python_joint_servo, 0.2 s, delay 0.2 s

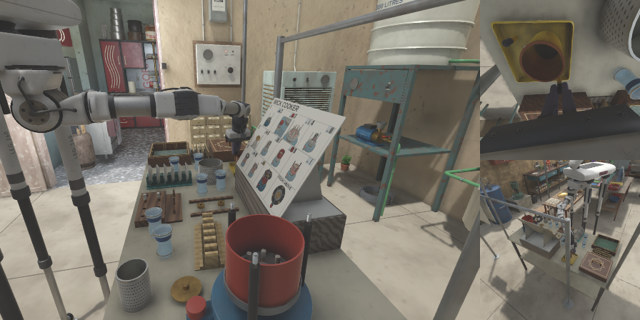R joints -26 91 -105 49 -67 71 -55, 640 571 92, -16 21 -97, -80 -60 0, 9. Torso joints 686. Base. Camera 854 -536 471, -16 92 -35, 98 18 2
arm.servo_j([-0.459, 1.592, -1.825, 0.863, -1.167, 1.236, -0.967])
arm.gripper.move(0.009)
torso.move(0.686)
base.move(0.000, 0.000, 0.000)

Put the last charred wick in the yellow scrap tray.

arm.servo_j([-0.470, 1.545, -1.839, 0.840, -1.184, 1.201, -0.983])
arm.gripper.move(0.000)
